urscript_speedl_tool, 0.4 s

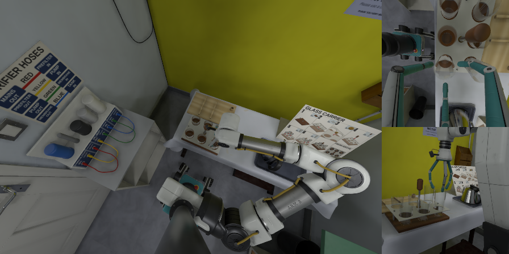R 161 818 221, 0 100 0, 77 0 64, 72, tips 0 -42 199, 37 22 200, -35 21 199. Base. Camera 994, 0 93 36, 100 0 0

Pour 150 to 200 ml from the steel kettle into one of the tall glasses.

speedl(in_tool([0.000, 0.000, -0.008, 0.00, 0.01, 0.01]), a=5)
rq_move(127)
set_thumb([0.000, -0.005, 0.000])
set_index([0.002, 0.000, 0.000])
set_middle([-0.006, 0.004, 0.000])
set_base([0.000, 0.000, 0.000])
